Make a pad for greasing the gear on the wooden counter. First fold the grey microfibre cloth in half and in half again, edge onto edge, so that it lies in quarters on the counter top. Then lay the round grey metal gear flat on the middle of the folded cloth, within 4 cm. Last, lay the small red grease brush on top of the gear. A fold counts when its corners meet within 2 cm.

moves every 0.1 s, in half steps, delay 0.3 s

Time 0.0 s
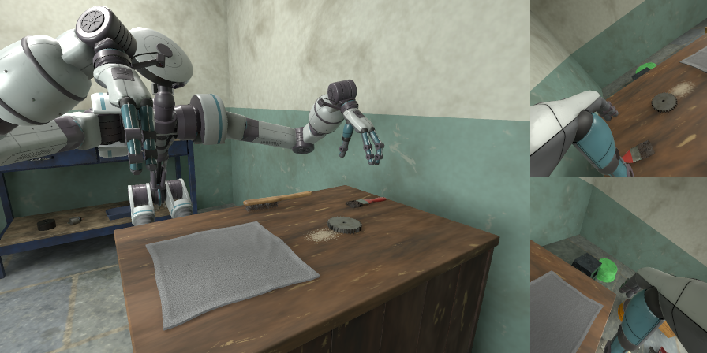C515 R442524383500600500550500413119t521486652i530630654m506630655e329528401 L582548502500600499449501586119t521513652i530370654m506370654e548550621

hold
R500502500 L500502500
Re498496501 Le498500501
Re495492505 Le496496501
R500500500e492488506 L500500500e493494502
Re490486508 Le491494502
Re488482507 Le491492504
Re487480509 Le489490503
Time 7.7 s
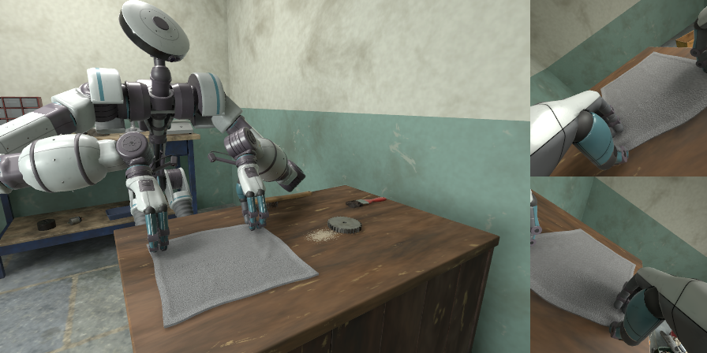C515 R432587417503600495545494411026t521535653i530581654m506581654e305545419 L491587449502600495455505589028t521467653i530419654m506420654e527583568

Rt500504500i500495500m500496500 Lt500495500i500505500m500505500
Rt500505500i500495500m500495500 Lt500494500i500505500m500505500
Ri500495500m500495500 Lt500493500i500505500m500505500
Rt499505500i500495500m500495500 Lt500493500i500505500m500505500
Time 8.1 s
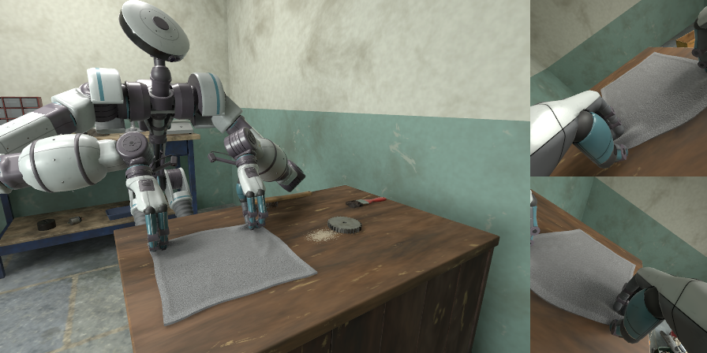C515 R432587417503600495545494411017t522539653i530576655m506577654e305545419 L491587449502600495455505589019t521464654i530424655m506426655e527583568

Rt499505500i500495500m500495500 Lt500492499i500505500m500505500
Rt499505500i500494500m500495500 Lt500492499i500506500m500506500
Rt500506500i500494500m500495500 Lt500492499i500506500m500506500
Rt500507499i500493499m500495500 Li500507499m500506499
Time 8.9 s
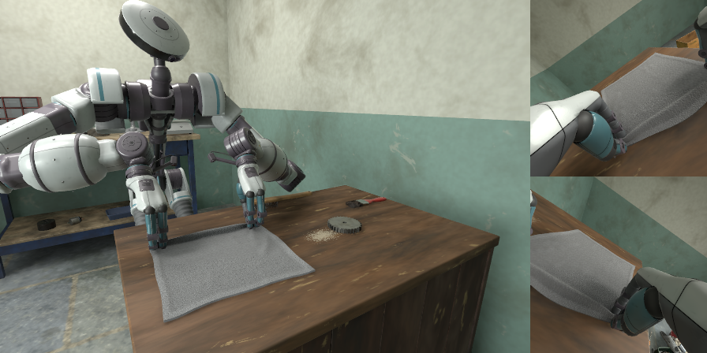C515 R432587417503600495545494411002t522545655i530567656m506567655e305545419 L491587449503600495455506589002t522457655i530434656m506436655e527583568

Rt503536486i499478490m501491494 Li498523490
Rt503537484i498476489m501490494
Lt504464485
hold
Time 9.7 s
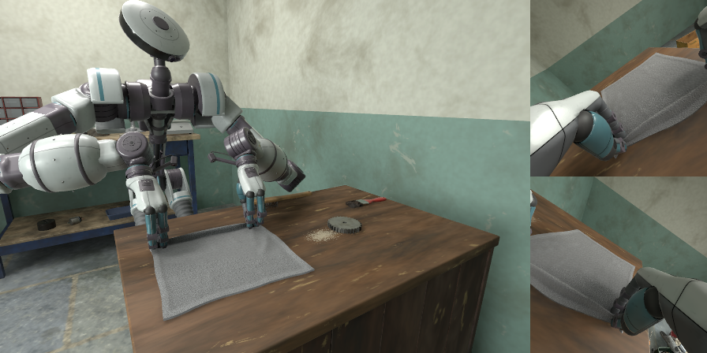C515 R432587417503600495545494411000t522547654i532565655m506564654e305545419 L491587449503600495455506589000t522456654i530436655m506438654e527583568

R516430469507500504500 L514430470507500504500
R522428462511500507500 L517426463511500505500
R527428451513500507500 L523426450513500507500
R532434438515500508500 L530432439515498508500e514450401
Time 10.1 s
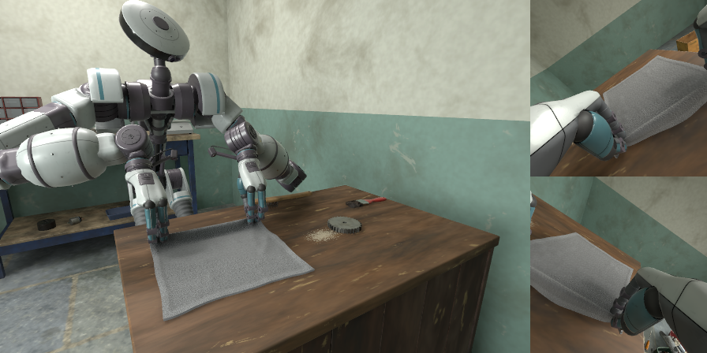C515 R434581415502600497545496411000t522547654i532565655m506564654e306543417 L492581447502600496455504589000t522456654i530436655m506438654e528582564

R539450427518498509500 L535448426518498509500e533420407
R543466418520498511500 L539464417520500509500e547394419
R545484412520498511500 L545482412522500512500e544390431
R545498412520500511500 L547496411520498511500e519418433
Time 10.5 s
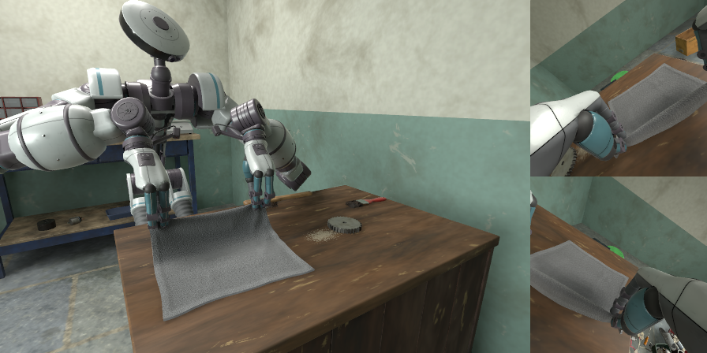C515 R439566405497600507545507411000t522547654i532564655m506564654e314536412 L497567436497600506454493589000t522456654i530436655m506438654e530575545

R541514418518500511500 L544512416518498511500e494456433
R540526423516500508500i496478490 L538524423516498510500e481478437
R533540432515498508500 L535540433514498510500
R530544439511500507500 L532544438511500507500
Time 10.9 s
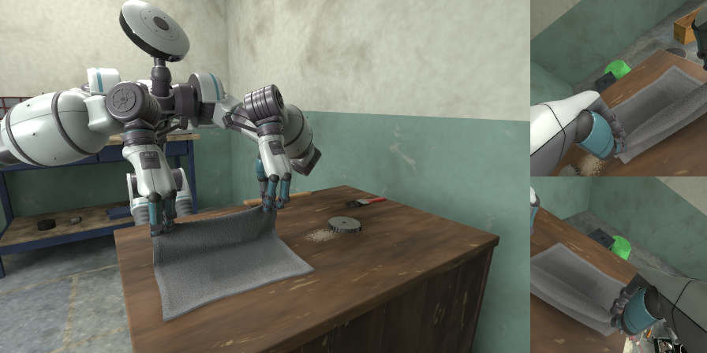C515 R447563388488597522545525414000t522546654i532564655m506564653e327531408 L505563419489597522455476586000t522456654i530436655m506439654e537555529

R524548452509500506500 L525550449509500504500
R520544460507500504500 L521546458509500504500
R515540467505500503500 L516544467
R511534474 L515538475502498500500
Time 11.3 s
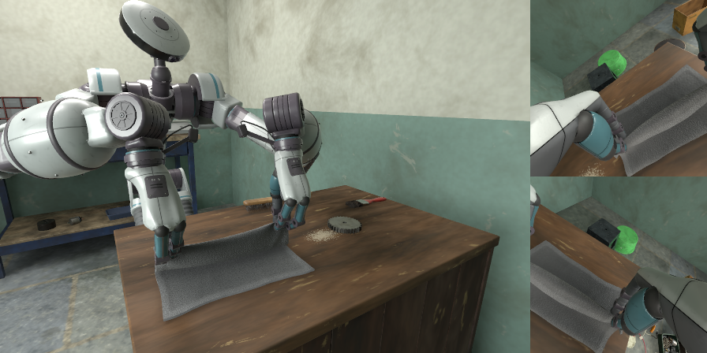C515 R454571375483593533544537418000t521546654i531564655m506563653e339532406 L511570406483593532457463582000t522456654i530436655m506439654e532551516

R509532480502500500500 L513534481502498500500
R508530484502500500500 L510530484
R505520489 L507520489
hold
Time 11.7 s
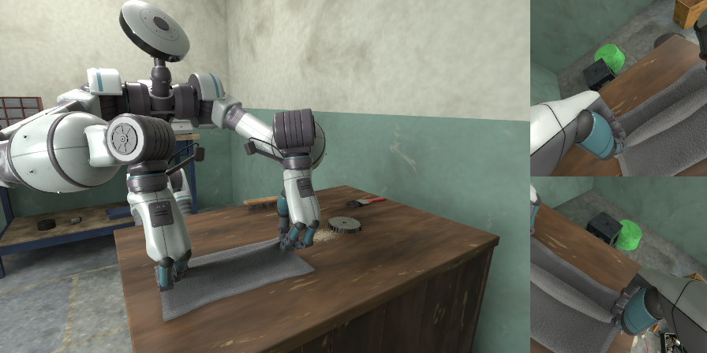C515 R456578368481591536543541420000t521546654i531564655m506563653e346533406 L515579400481591537457459580000t522456654i530436655m506439654e528551510

L500500500
hold
hold
hold
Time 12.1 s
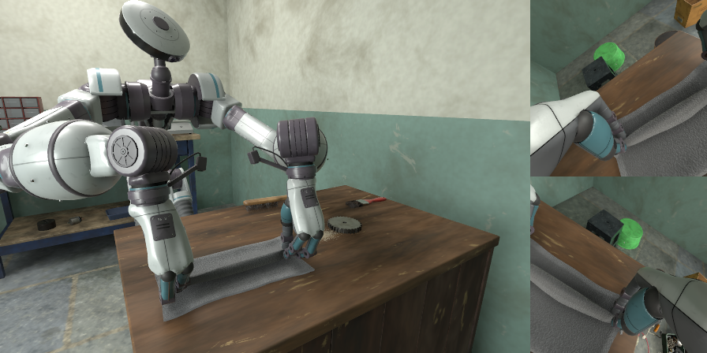C515 R457582366480591537543542420000t521546654i531564655m506563653e349535407 L516582398480591537457458580000t522456654i530436655m506439654e527551509

R504506493 L502506499
R505510489 L503510497
R504508491
hold
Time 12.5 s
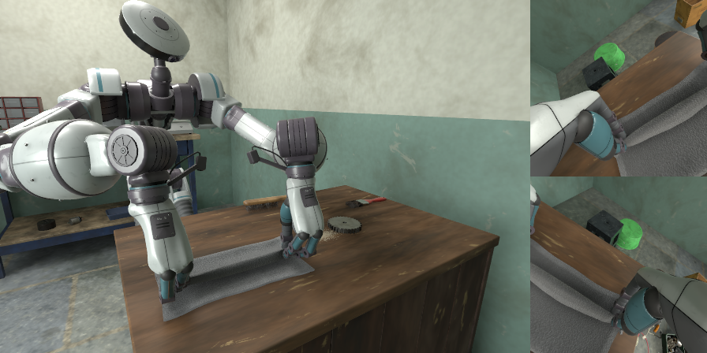C515 R457582366480591537543542420000t521546654i531564655m506563653e348535407 L516582398480591537457458580000t522456654i530436655m506439654e527551509

hold
hold
Rt503531487i497482492m500495497 L500500500t503468487i499518492m501507496
Rt501512495i498501499m500507500 Lt501487494i500499499m500493499
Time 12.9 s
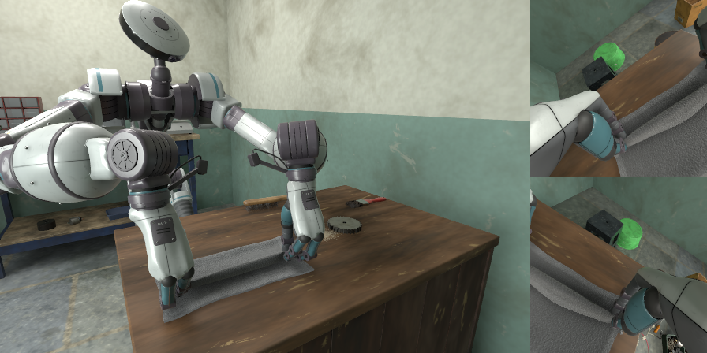C515 R458583365480591537543542420000t521546654i531564655m506563653e350535407 L516583397480591537457458580000t522456654i530436655m506439654e526552509

R500500500t501488499i500518499m500521501 L500500500t500510499i500482500m500479502
Rt502479500i502523499m501518501 Lt499519500i499476500m500472502
R500498500t502476500i501523499m500519501 L500498500t499522500i499476499m500477500
Rt500486500i500513500 Lt499513500i499487499m500489499
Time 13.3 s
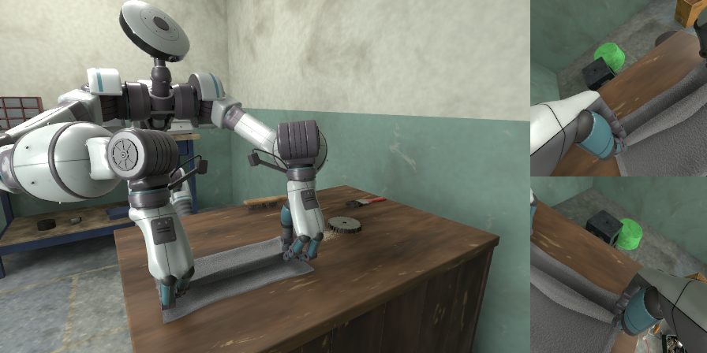C515 R458583365480591537543542420000t519547653i528567655m505567653e350535407 L516583397480591537457458580000t522455653i531434655m506435654e526552509

Rt500496499i500504500 Lt500504500i500496500
Rt500501500i500499500 Lt500499500
Lm500501500
Li500501500
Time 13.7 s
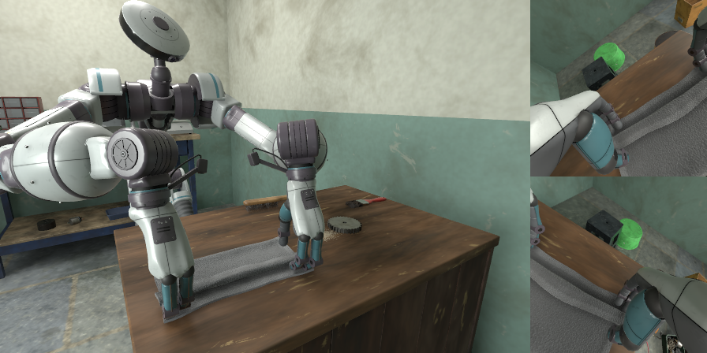C515 R458583365480591537543542420043t522526653i530591654m506589654e350535407 L516583397480591537457458580044t521474653i529410654m506410654e526552509

hold
hold
hold
R500498500
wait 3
R497498505487500493500 L497496505487500493500
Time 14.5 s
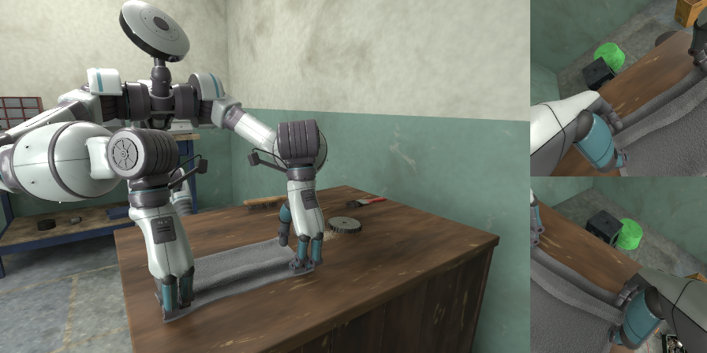C515 R458583365480591537543542420042t522527653i530589654m506590654e350535407 L516583397480591537457458580042t521473653i530411655m506411654e526552509

R495496511473500485500 L496494509475500485500
R492492516466500481500 L492492516466500481500
R491492518466500481500 L492490516465500483500
R492494516466500481500 L492496515465500483500e522528567
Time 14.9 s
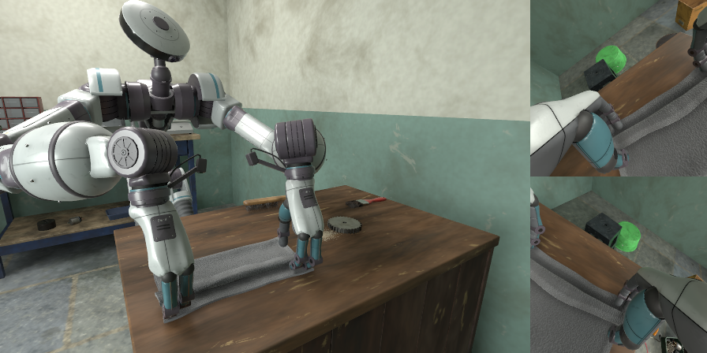C515 R458583365483593532544536418042t522527653i530589654m506590654e348535407 L516583397483593532456464582042t521473653i530411655m506411654e527552510

R492500515466500481500 L493500511466500481500
R493500513466500479500 L493500511466500481500
R493502511469500482500 L493502511467500484500
R500508502479500486500 L500510502478500488500
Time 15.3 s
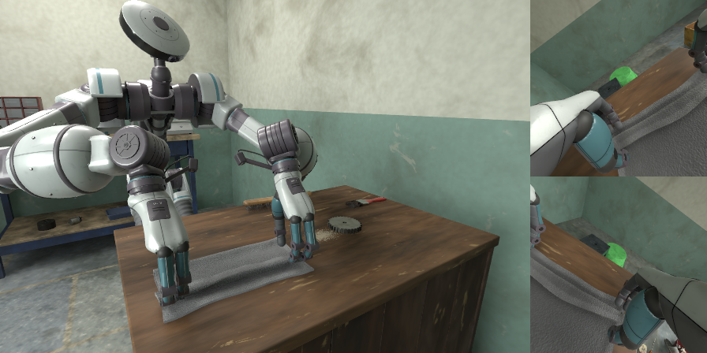C515 R457581367496600507547508412042t522527653i530589654m506590654e335538408 L515581399496600507453492588042t521473653i530411655m506411654e532559523

R506518491 L504518491489500495500
R514516477 L514516477
R518508469500500500500 L518508469
R518498467 L519498466
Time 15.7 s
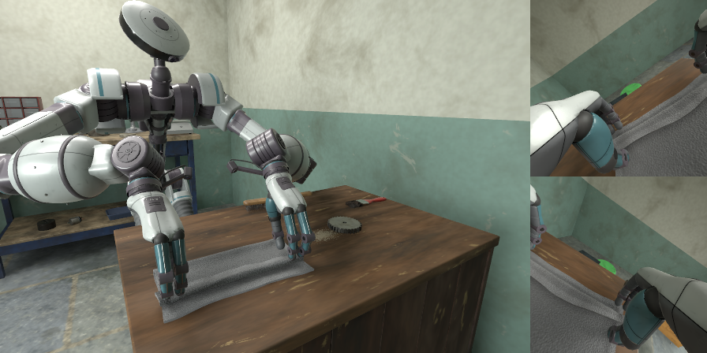C515 R457582368507599488547486413042t522527653i530589654m506590654e325541411 L515582400507599488453514587042t521473653i530411655m506411654e534564534

R516498469 L516496469
R509498480 L511498480
hold
hold
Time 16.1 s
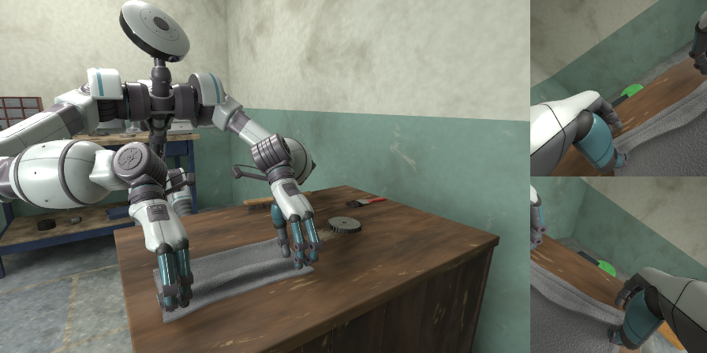C515 R460583362507599488547486413042t522527653i530589654m506590654e329542411 L518583393506599488453514587042t521473653i530411655m506411654e532565531

hold
R500500500
hold
hold
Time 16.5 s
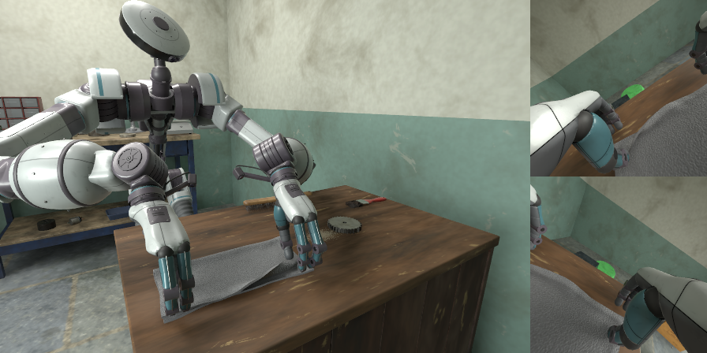C515 R461583360507599488547486413042t522527653i530589654m506590654e330542410 L519583392506599488453514587042t521473653i530411655m506411654e532564530

R503486497 L501486496e505486495
R504470493 L504470493
R504462491 L506462491
R504470493 L504470493
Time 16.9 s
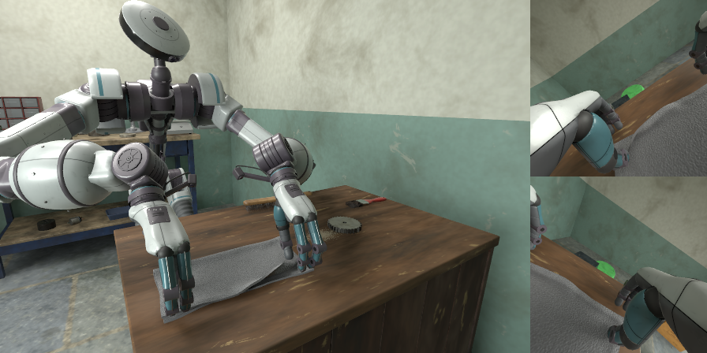C515 R461583360507599488546486413042t522527653i530589654m506590654e330542410 L519583392506599488453514587042t521473653i530411655m506411654e532564530

R503482495 L501480494
R501492496
hold
hold
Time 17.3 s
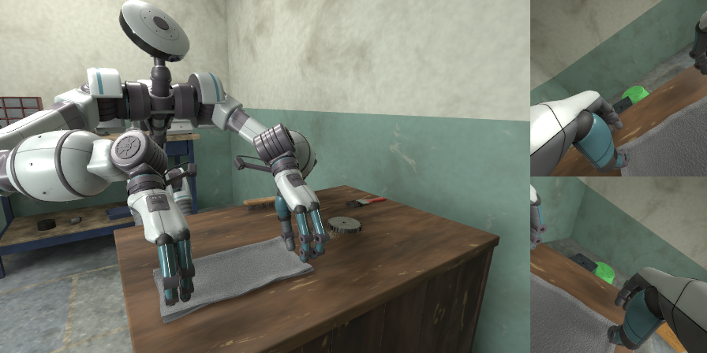C515 R462576358507599488547486413042t522527653i530589654m506590654e331539409 L520576390506599487453514587042t521473653i530411655m506411654e533560527

R491496502 L499500504500510498500
R481492503 L498500508500520498500
R468486504501500502500 L498498510500528500500
R464484505503500503500 L497496514502534500500
R457480506504502501500 L497496514502538500500
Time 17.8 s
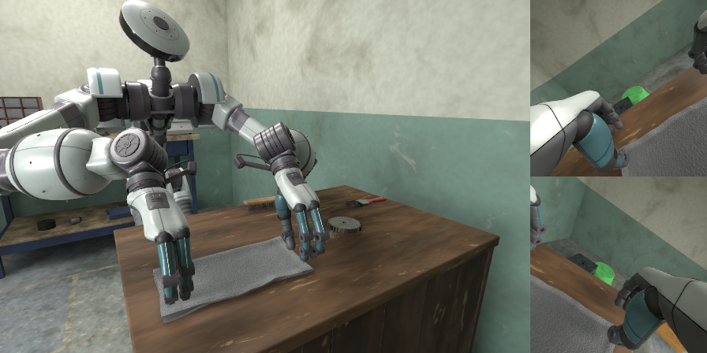C515 R462576358507599488547486413042t522527653i530589654m506590654e331538409 L520576390507599487455514588042t521473653i530411655m506411654e533560527

R455482507504502501500 L495498513502538500500
R451480506503502503500 L495498513501538502500
R453480507 L495496513501538502500
R453480505503502503500 L499496514502538500500e518480517
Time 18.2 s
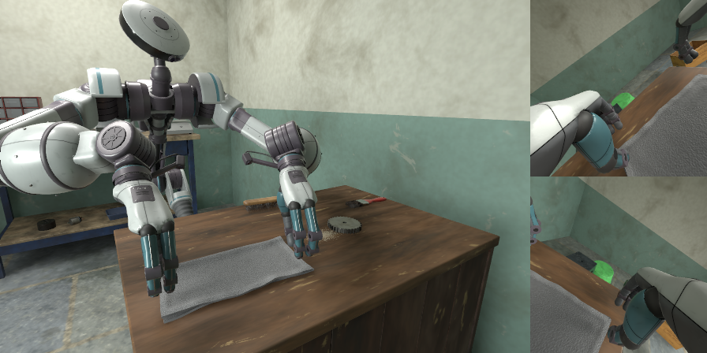C515 R454573359506599489546488412042t522527653i530589654m506590654e325536410 L519576392505599487476514596042t521473653i530411655m506411654e536558532

R453480505506502501500 L497498512500538500500
R453478505 L497498512502540500500
R453478507503500503500 L495498513501538502500
R453480507503500503500 L495496513502538500500
